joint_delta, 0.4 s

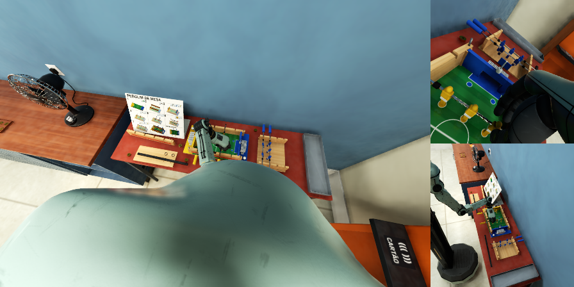R joints -31 16 73 -35 -103 108, 534 136 86, -1 0 -100, 16 -99 0, 22, tips 19 35 148, 31 77 150, 8 77 150, -13 49 79. Torso joints 844. Base. Head 20 62. Camera 91 22 985, 44 16 -88, 34 -94 0

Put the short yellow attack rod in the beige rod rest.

R499502469504524522500t500499500r499500500 B500500500
